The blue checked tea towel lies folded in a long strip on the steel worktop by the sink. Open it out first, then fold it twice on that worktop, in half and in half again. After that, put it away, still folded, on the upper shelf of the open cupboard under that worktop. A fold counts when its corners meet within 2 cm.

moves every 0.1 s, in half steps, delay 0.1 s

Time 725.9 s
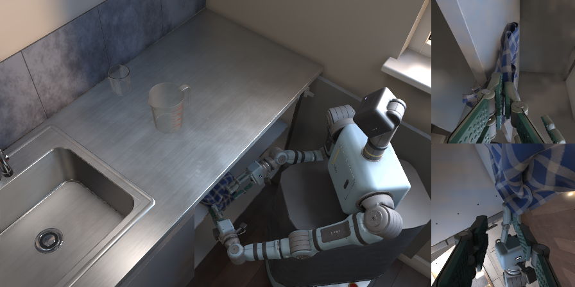C551 R533871488423534446548587487041e635865529 L514884474466522591492402520002e588845419

hold
R503508497506496511500 L494492495502498499500
R506516492511490522500 L490486488504498501500
R508520491513490527500 L489482485507498502500
R508520491513490527500 L489482487507498502500
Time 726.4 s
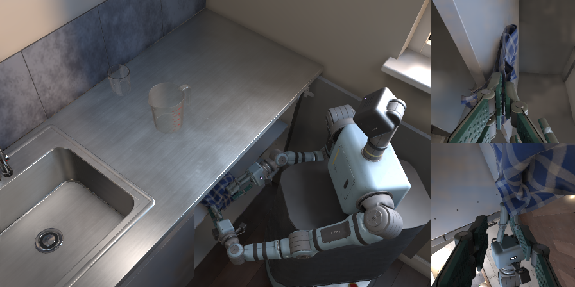C551 R534873487422531445541591492041e637865528 L513883473465521591492402519002e587845418

R508520491513490527500 L493482492505498503500
R508520493512490525500 L496484495505498503500
R508520493513490527500 L499486496505500503500
R508520491513490527500 L499486498505500503500
R508524491512492525500 L497490499
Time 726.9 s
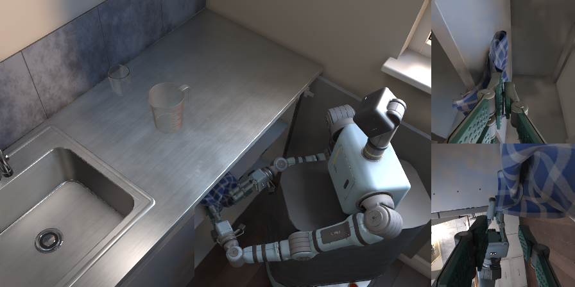C551 R536878484421517441518598505041e640865527 L511879471464516592494401515002e587845417

R506526494512494524500
R506528494512496524500
R506528494512496525500
R505528496512496525500
R505524496509498522500
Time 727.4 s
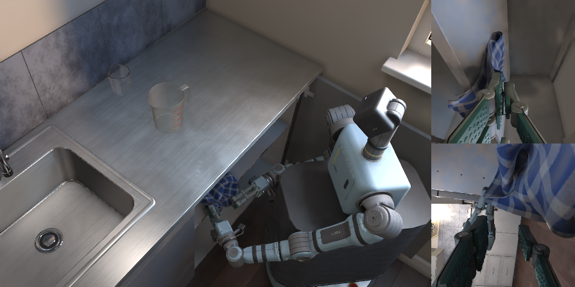C551 R537885483422506438494599516041e640865525 L511877471463514592495401513002e587845417

R503516497506498513500
R502506499504500505500
R500500500
hold
hold
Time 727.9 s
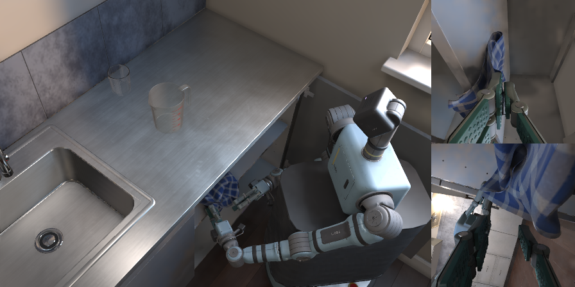C551 R538889482422500437483596520041e638865524 L511877471463514592495401513002e587845417

hold
R497502497489498504495 L500504494497500499500
R494502495475496508500 L500508485495502497500
R492504494469496510500 L500512481495502497500
R490502495471496509500 L500510485495502497500
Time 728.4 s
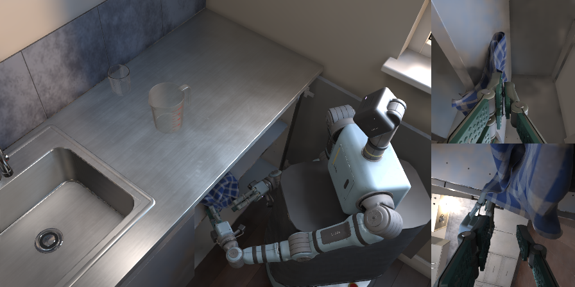C551 R537889481423492437481597512036e635866523 L511878469464516592494401515002e587844416

R490502495472496511500 L501506491
R491502497474496510500
R493502498483498505500
R497500499
hold
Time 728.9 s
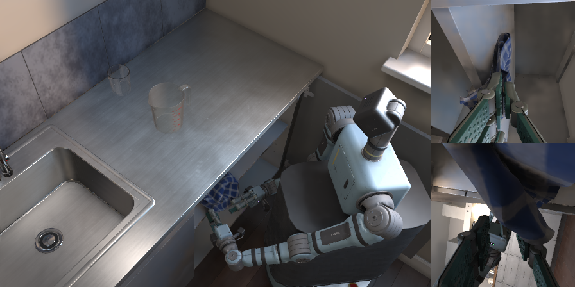C551 R535889481426471439472595488036e622866520 L511880467465519592493402517002e586844415

hold
R490504495501496504494
R481506487499496509500
R476508484499494511500
R477506486501496510500 L500500500
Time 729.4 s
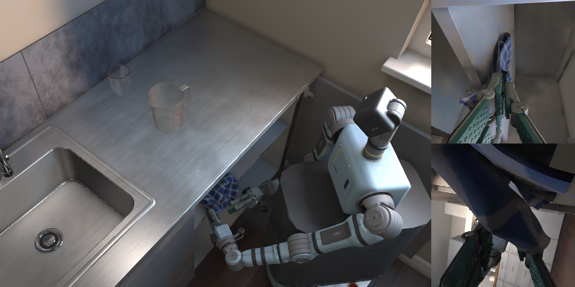C551 R533890479428468438469594487030e617866519 L511880467465519592493402517002e586844415

R478502496502498508500
R480500504504502505500
R482500510506502505500
R482500510506504505497
R484500509505504503500
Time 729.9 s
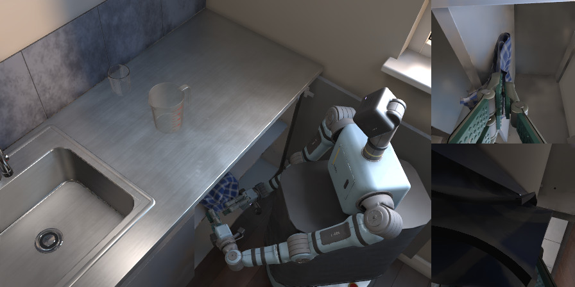C551 R528891479431464437462592489030e603862518 L511880467465519592493402517002e586844415

R484502509505504503500
hold
R496500501
hold
hold
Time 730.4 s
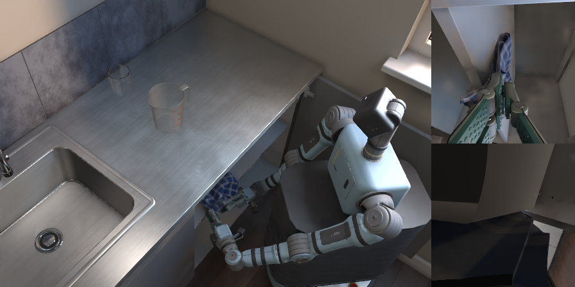C551 R525891481431464438460591492027e597860518 L511880467465519592493402517002e586844415

R502504499511504507510
R504506499521510512500
R505506496524512516500
R507506496524510516500
R506504498516506510500
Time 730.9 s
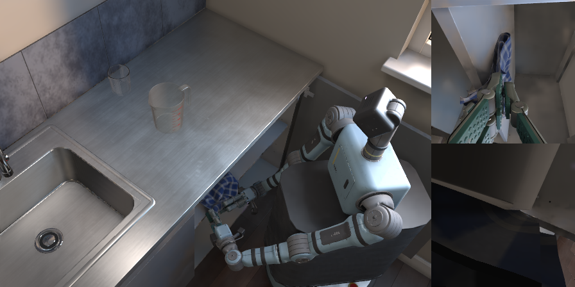C551 R526892480430466437453588505037e601862518 L511880467465519592493402517002e586844415

R502502499
hold
hold
hold
hold
R500498500500500500497
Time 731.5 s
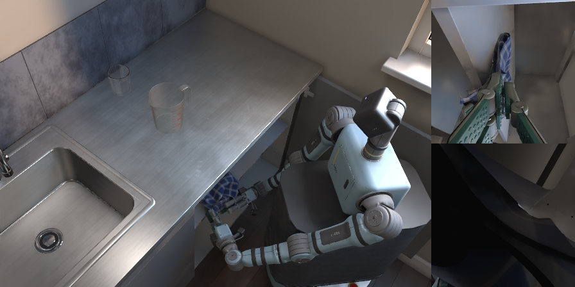C551 R526892480429468437450586512037e603862518 L511880467465519592493402517002e586844415

R499498503503502501500 L502500499498502501500
R495498506503504503500 L503502497498504501500
R495496506504506505500 L503502497
R495494504504506505496 L503502497500502500500
R498492501 L504502499500502500500
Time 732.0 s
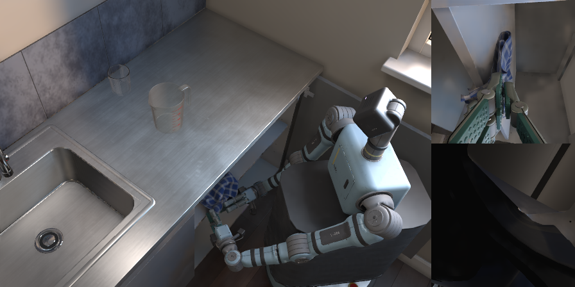C551 R525892481428468438448584516031e603863518 L511880467466519592493402518002e585843414

R500492500501500502500
R502490499499500503500
R503490497497500503494
R505492496496498499500
R505490496495498497500
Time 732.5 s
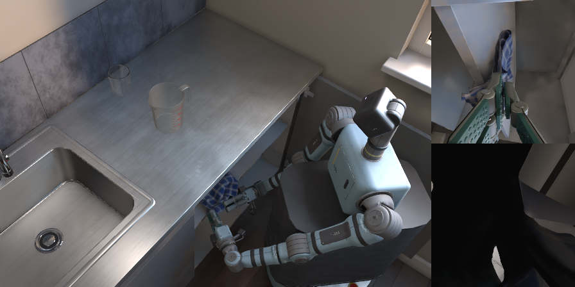C551 R525889480429466439447583515024e605863518 L512880466467519592494402518002e584842414

R503494497497498497500
hold
hold
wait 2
R500498500500500500488
R496496501496500495500
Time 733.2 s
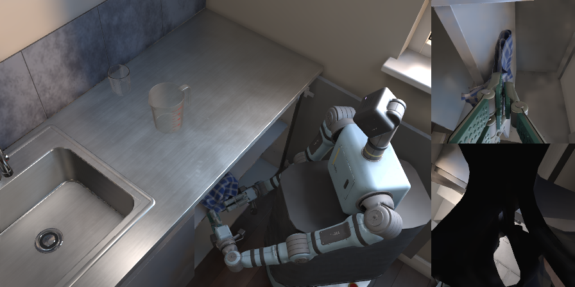C551 R526888480429466439448585513024e608864518 L512880466467519592494402518002e584842414

R495496504493498492500
R495494504493498490500
R492494502494498489478
R492496501496500493500
R494500500
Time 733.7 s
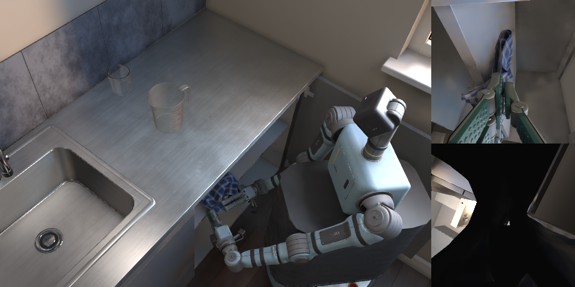C551 R524887481427469439455589508002e610865519 L512880466467519592494402518002e584842414

hold
hold
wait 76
L500498500500500500518
L502496499
L502492499
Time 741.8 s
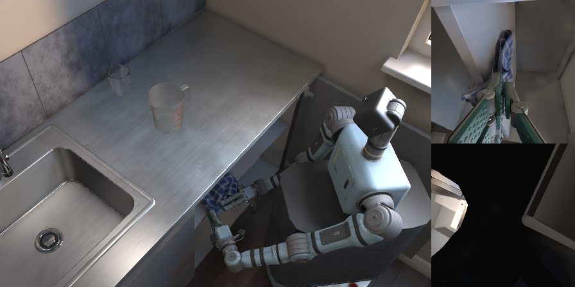C551 R524887480427469440455589508002e610865519 L512880466467519592494402518002e585842414

R500500500 L502490499
L501490497501500502515
L503496489500500500500
R501500502499498498500 L505500475497502499500
R506494505496498489500 L507500470496502499500
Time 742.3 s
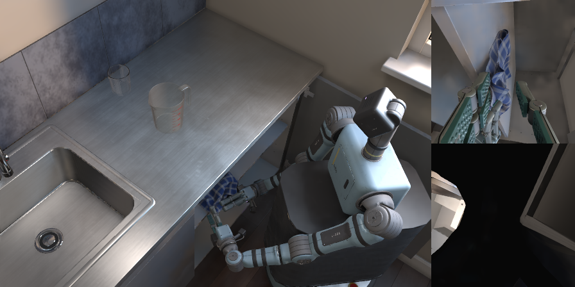C551 R524887481427469440455589508002e610864519 L512879465467520592494402519035e587845414

R514488510493498479500 L507502470496502499515
R517482514490498476500 L509512481495502497500
R517482515490500476500 L508520493495502497500
R516488516494502481500 L508526498493500498500
R513496515498506486500 L508526498493500498510
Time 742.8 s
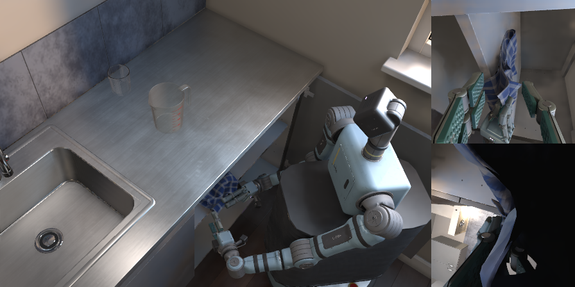C551 R526885483423479440472596502002e622866522 L514881459469524592492403523050e588846411

R511500513499506490500 L505528503495496497500
R509502514501506491500 L501530508497494499500
R503506510503504497500 L497530511497492499500
R499510504504502501500 L497526511497494499500
R497514499507502502500 L498518507497496499500
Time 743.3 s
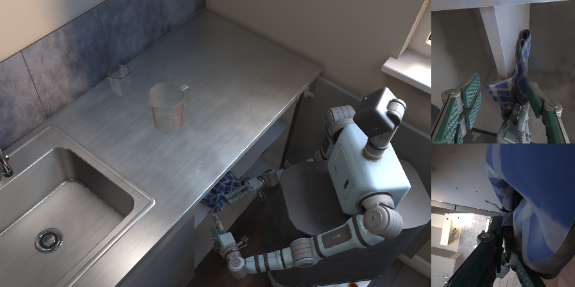C551 R529885487419486443481598504002e629866524 L515888461466528590490404526060e589847412

R497514499507502502500
R497514499507502502500 L500502500
R497512499
R500508500504500499500
hold
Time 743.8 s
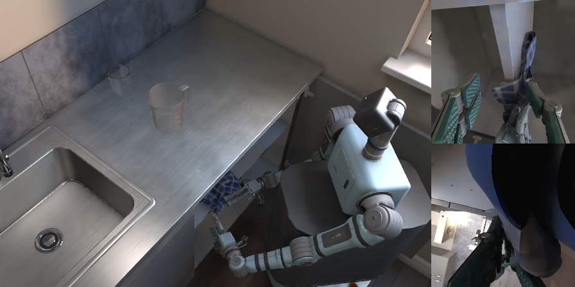C551 R528888486418487444478597509002e627866523 L515891462465529589489404527060e588846413

R500500500
hold
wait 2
R500502500
R499506498503500503500
R499512496508500504500
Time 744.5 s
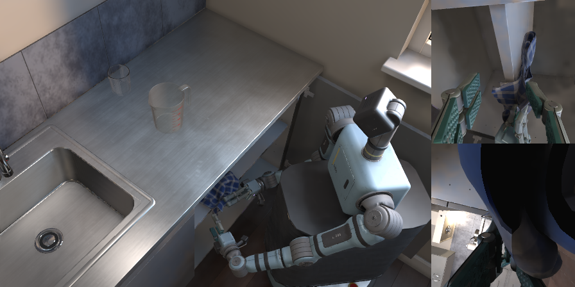C551 R528889486419488443479597510002e627866524 L515891462465529589489404527060e588846413

R499516496509500503500
R499516496509500503500
R499516496509500503500
R499514496509500503500
R499508496
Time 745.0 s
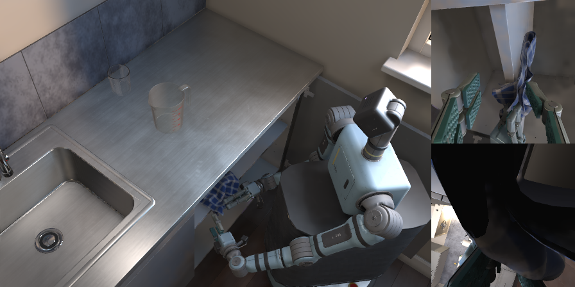C551 R528892485419489442475595517002e625866523 L515891462465529589489404527060e588846413

R499504498
hold
hold
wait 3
L501486497501502502485
L501472497501506502500
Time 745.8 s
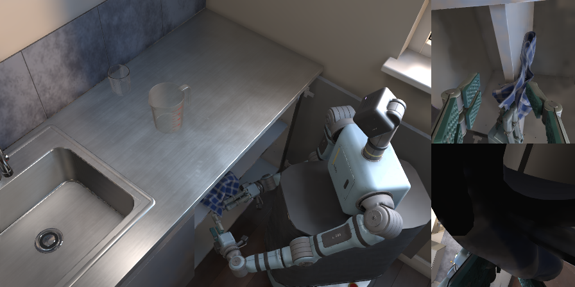C551 R528894485419489442474595519002e624866522 L515891462465529589489404527060e588846413

L503466497503508501500
L504468501503508501486
L507474508501508508500
L510482518497508518500
L510488520496508522500
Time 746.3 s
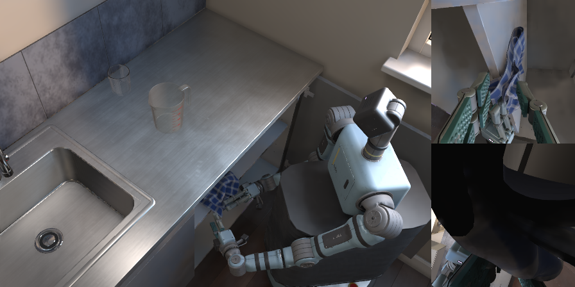C551 R528894485419489442474595519002e624866522 L515883462469528591494404527036e590848412

L509488522496508522495
L503494524497506518500
L499500523496504514500
L495502525495502512500
L495502523497500511500
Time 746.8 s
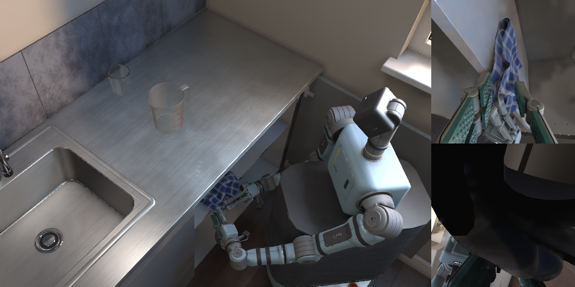C551 R528894485419489442474595519002e624866522 L517881468470526592512406531031e592849416

L495502518
L493502513499498503500
L493500513500496500500
L493500513500496500500
L493500513500496500500
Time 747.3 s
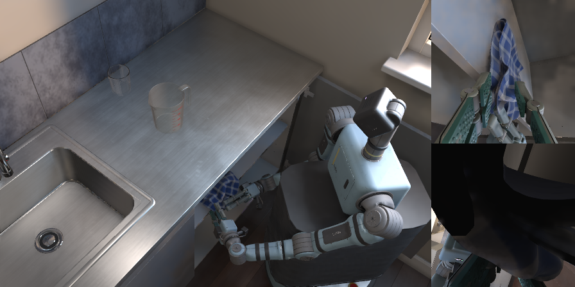C551 R528894485419489442474595519002e624866522 L515882472468526591517407532031e591848419

L493500511
L495500506
L499500503500498500500
hold
hold
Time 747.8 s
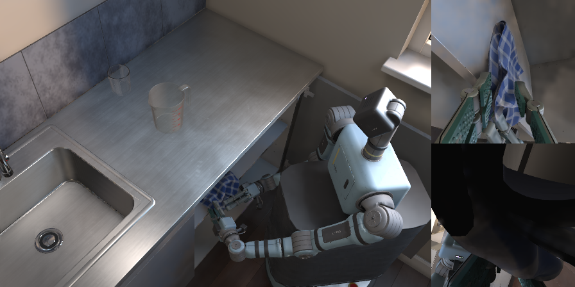C551 R528894485419489442474595519002e624866522 L514882474466526590516407532031e591848420

L500500500
L500500500498500501497
L503500501496504508500
L508500504495508516500
L508500504492508521500
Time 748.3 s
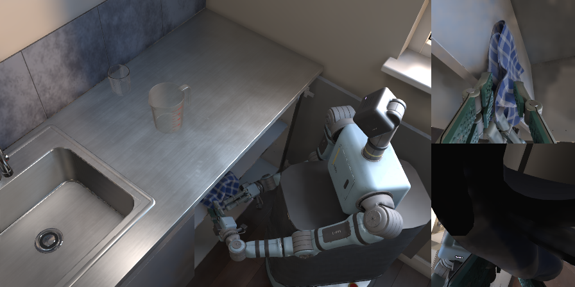C551 R528894485419489442474595519002e624866522 L514882475466526590520408534028e591848421

L508502504491508519484
L504504501495506512500
L499504498
L497504497
L497504497500500500488
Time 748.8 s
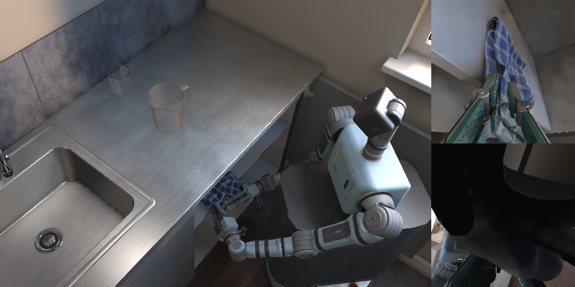C551 R528894485419489442474595519002e624866522 L515883475468526591532412536012e591848421

L497504497
L495504497
L497506499
L497504499
hold
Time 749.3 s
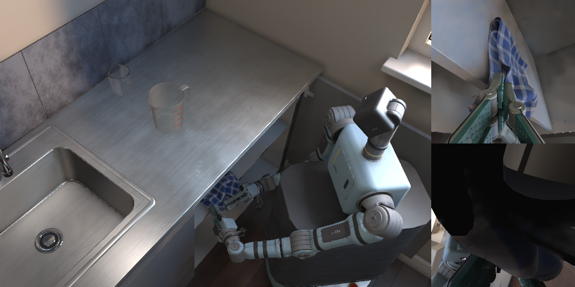C551 R528894485419489442474595519002e624866522 L515884475468526591532412536000e589846420

hold
hold
L503498501500500500526
L504496501
L507494502
L507494502
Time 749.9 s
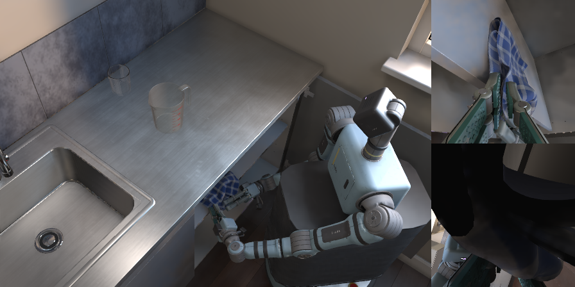C551 R528894485419489442474595519002e624866522 L515884475468526591532412536015e589847420

L506496505
L505498509
L503500510500500500500
L503500510
L503500510
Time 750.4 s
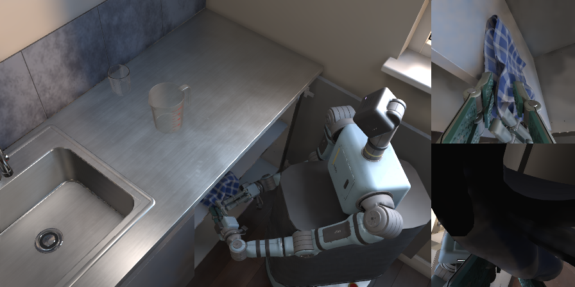C551 R528894485419489442474595519002e624866522 L516883476468526591532412537026e592849421

L502500508
L501500504
L501500502
hold
hold
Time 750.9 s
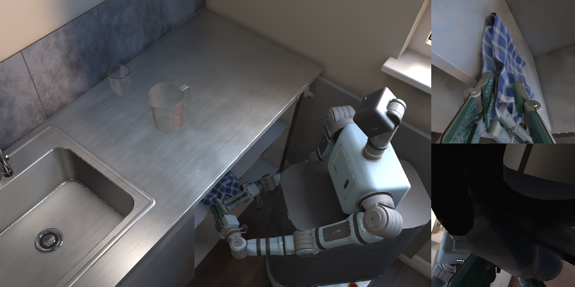C551 R528894485419489442474595519002e624866522 L517883478468526591532412537026e592849422

hold
L501500502
L502500506
L502500508
L502500506500500500486
hold
L500504500
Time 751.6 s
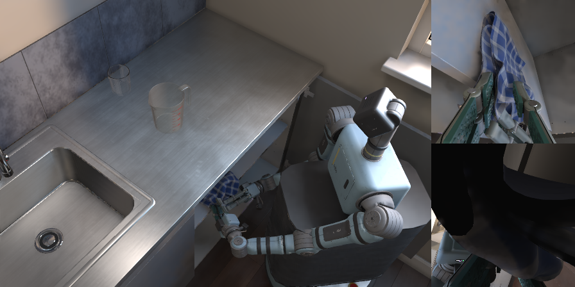C551 R528894485419489442474595519002e624866522 L517883479467526591532413537024e592849423

L497504499
L497504497500500500494
L497504497500500500488
L497504499
L497504499
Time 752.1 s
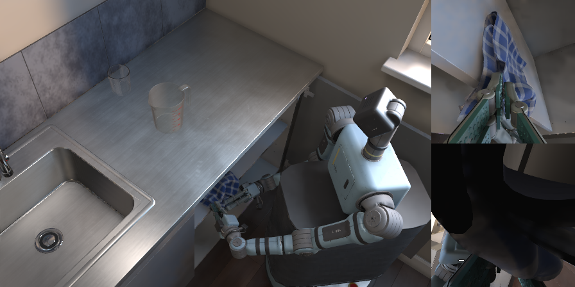C551 R528894485419489442474595519002e624866522 L516884479468526591532412536002e591848422

L497504499
hold
hold
hold
L497494497504496492500
L494486494510494484500
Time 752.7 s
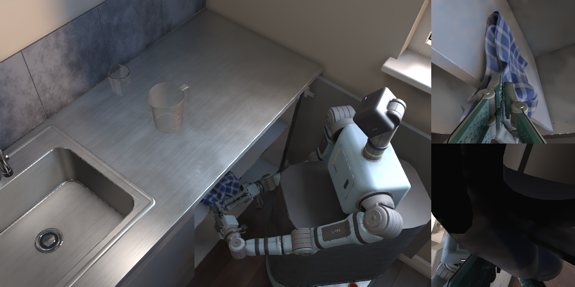C551 R528894485419489442474595519002e624866522 L516885478468526591532412536002e590847422

L493484492510494480500
L495486491510494480500
L493490485510494478500
L491494480510494478500
L491496478510494478500
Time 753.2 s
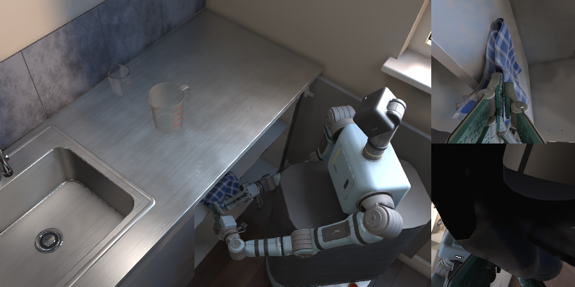C551 R528894485419489442474595519002e624866522 L514882476467524591514406530002e590847421

L490498476510494478500
L490498476510494480500
L491500478509496481500
L496506487502498487500
L501512496
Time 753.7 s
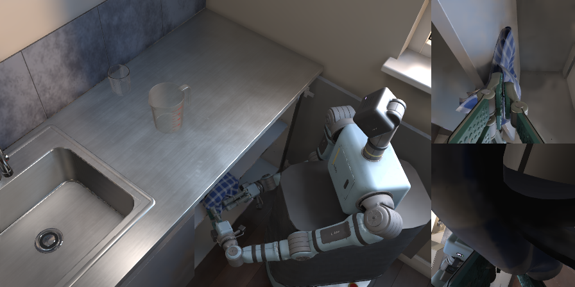C551 R528894485419489442474595519002e624866522 L512881470467522592495402522002e586844416

L501514502495498497500
L501514504
L501510502497500499500
hold
hold
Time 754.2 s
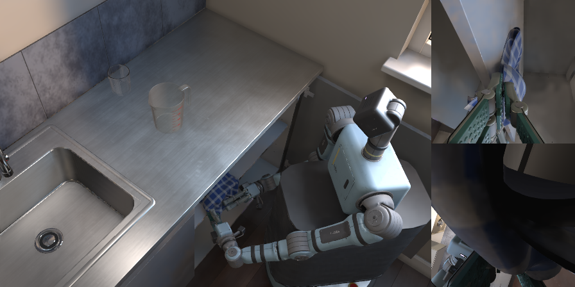C551 R528894485419489442474595519002e624866522 L512884470467525591492403524002e585842416

hold
hold
L500498500500500500516
L500494500
L501492502
L500492500499500498517
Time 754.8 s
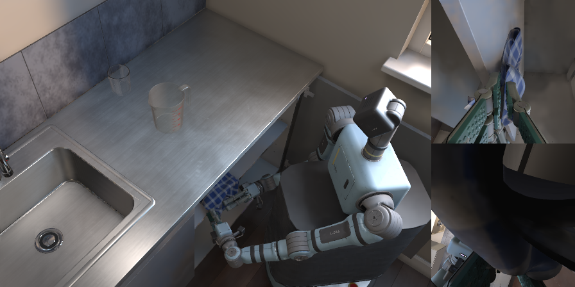C551 R528894485419489442474595519002e624866522 L512884470467526591492403524013e585843416

L498494492
L495496485
L495498483
L496498482
L496500480
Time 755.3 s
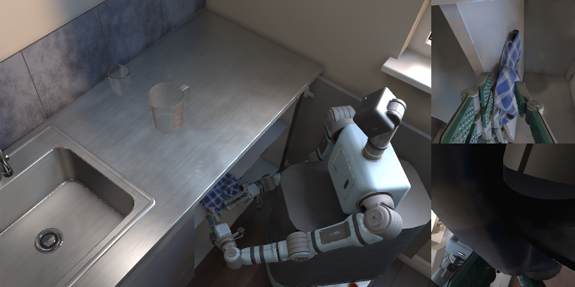C551 R528894485419489442474595519002e624866522 L511883467467526591491403524030e585842415

L495500478498500501521
L499508484
L504516486497500499500
L507520487496500499500
L505520488496500499525
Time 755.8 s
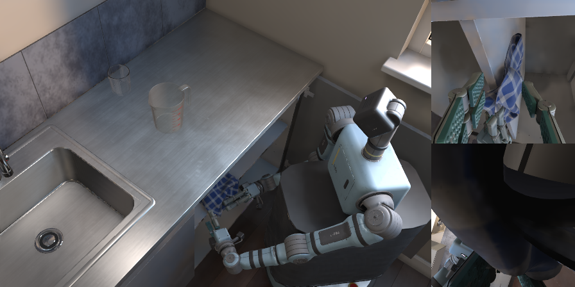C551 R528894485419489442474595519002e624866522 L511884463467527591490404525051e582840412

L503522497495496497500
L500524506495492497500
L499526511495490497500
L499526511495492497500
L498516507496494499500
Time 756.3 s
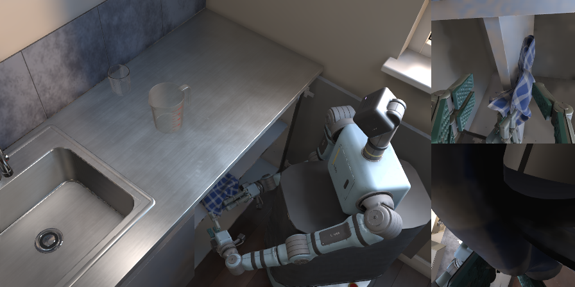C551 R528894485419489442474595519002e624866522 L512890463464531588488405529076e584842413

hold
hold
hold
L500498515500500500510
L502498527500498500500
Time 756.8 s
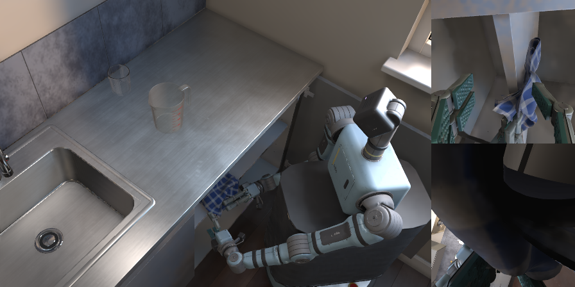C551 R528894485419489442474595519002e624866522 L511892464462533586487406530076e585843414

L502498533
L501498531503496501500
L500496532503496501500
L501498531500496500503
L501498531500496500500
